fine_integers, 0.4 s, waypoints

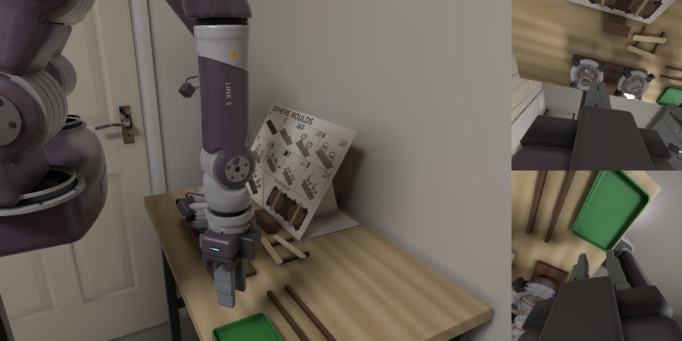R 315 -242 91, 0 0 -100, -72 -70 0, 32. L 422 104 241, 1 0 -100, 7 -100 0, 1. Base. Camera 161 -704 483, 37 86 -35, 92 -40 -1
31473,-24179,9088,28939,-12221,4,3175,42223,10434,24074,31370,1173,220,73,0,0,0

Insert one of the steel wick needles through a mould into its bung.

31499,-24180,9118,28929,-12216,29,3175,38647,12423,25006,31451,626,115,0,-3,8,0
